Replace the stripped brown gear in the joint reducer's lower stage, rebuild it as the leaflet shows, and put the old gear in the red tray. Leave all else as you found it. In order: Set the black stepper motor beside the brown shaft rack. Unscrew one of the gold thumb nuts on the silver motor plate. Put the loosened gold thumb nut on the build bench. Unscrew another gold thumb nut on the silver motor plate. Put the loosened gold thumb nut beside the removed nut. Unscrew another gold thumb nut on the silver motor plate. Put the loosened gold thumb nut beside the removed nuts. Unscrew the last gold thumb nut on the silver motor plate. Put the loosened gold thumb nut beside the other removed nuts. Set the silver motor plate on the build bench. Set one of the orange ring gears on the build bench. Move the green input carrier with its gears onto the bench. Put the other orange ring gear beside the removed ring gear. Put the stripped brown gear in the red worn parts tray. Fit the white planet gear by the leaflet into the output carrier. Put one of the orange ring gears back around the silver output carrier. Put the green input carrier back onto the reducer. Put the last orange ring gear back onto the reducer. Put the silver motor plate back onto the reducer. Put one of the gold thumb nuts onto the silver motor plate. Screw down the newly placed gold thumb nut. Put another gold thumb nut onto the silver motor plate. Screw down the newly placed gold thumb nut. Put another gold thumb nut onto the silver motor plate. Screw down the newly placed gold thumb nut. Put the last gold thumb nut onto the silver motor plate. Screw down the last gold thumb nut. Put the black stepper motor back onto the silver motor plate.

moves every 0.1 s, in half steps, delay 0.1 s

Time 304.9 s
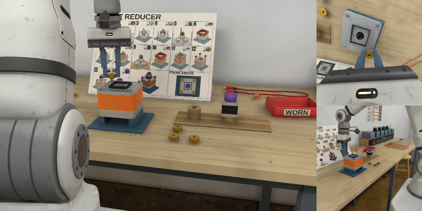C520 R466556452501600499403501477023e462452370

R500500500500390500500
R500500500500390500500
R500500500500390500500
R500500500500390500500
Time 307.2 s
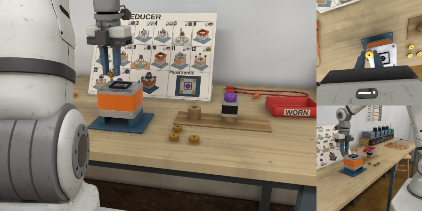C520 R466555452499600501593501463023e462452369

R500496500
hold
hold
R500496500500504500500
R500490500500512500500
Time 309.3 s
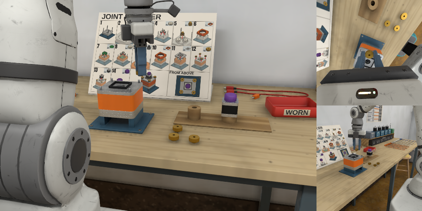C520 R488551440500600501519501402023e467449360

R536502482500540498500
R536502482500540500500
R536500482500540500500
R535500480500538500500
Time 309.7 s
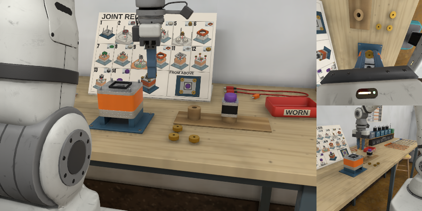C520 R495552436501600501490501400023e469448358

R535500478500538500500
R537500478498540500500
R537500480498540500500
R534502482500540500500
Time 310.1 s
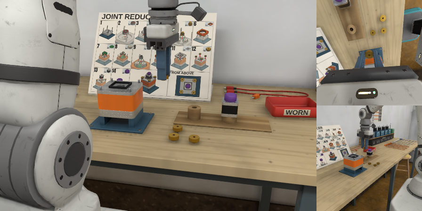C520 R502552432501600501463501407023e471448356

R534502482500540498500
R535502480500540498500
R535502480500538500500
R534502482500538500500
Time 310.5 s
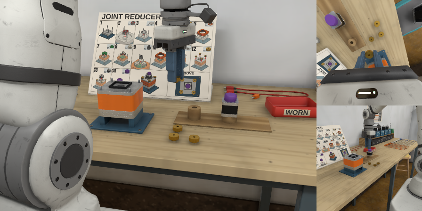C520 R509553428502600501438501421023e472448355

R534504482500540500500
R532506482500540500500
R530508481500540500500
R528510483500540500500
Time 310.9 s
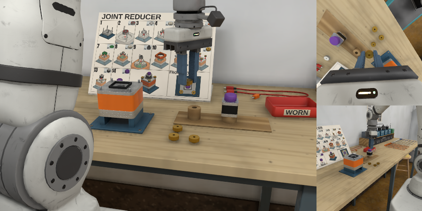C520 R516554424501600500419501441023e475448355

R524516485500540500500
R520524488500540500500
R515534492498538500500
R511544495498538500500
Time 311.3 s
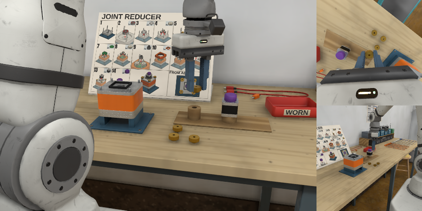C520 R521557422501600500406501467023e477449355

R506552499500540498500
R500556500500540498500
R500558502500540500500
R500558502500538500500
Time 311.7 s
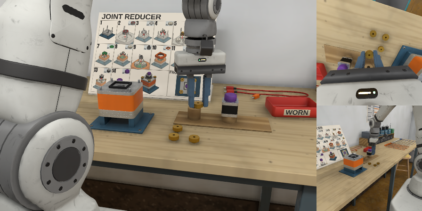C520 R522568421502600499400502494023e480451360

R500550500502534500500
R498542500502530500500
R498532500500524500500
R500524500500516500500
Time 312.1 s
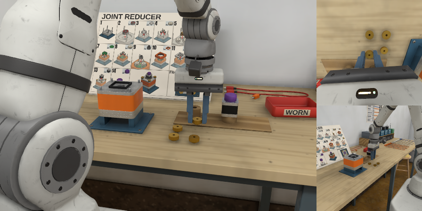C520 R522578422501600499402501518023e484454366

R500510500500508500500
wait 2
R500500500
hold
R500502500
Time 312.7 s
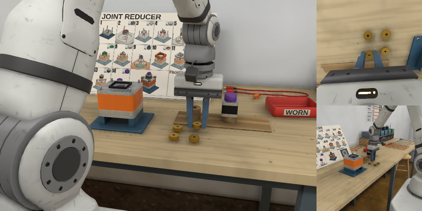C520 R522581422501600499403501523023e485455367

R500502500
R500504500
R500504500
R500504498
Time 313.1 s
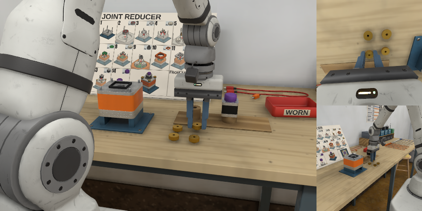C520 R522581422501600499403501523023e486455368

R500504498
R500504500
R500504502
R500504502
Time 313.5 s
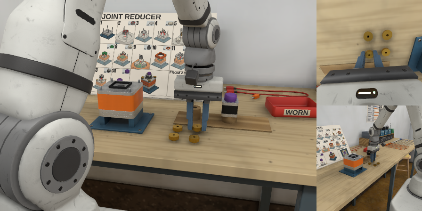C520 R522582421501600499403501523023e486455368

R500506500
R500506498
R500506498
hold
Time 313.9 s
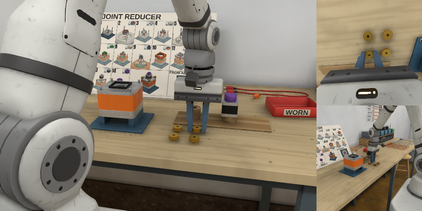C520 R522583422501600499403501523023e486456369

R500500500
hold
hold
hold
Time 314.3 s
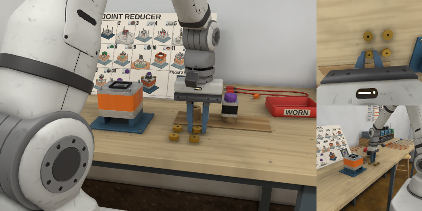C520 R522584422501600499403501523023e486456369

hold
hold
R500500500500500500515
R500500500500500500513
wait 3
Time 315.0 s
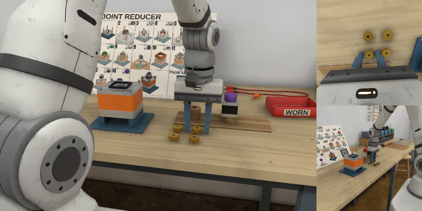C520 R522584422501600499403501523036e486456369

hold
R500488498
R500476498
R498462498
R498454500
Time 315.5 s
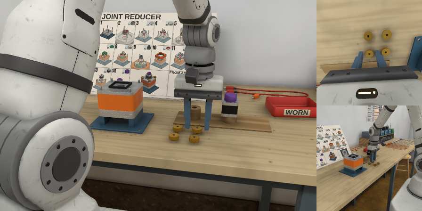C520 R522581421501600499403501523036e486455368

R498458500
R500466500
R500482500
hold
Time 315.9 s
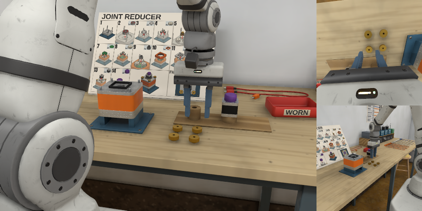C520 R522573421501600499403501523036e483452363

hold
hold
R496486502500500500540
R490470503500500500540
R484450502500500500540
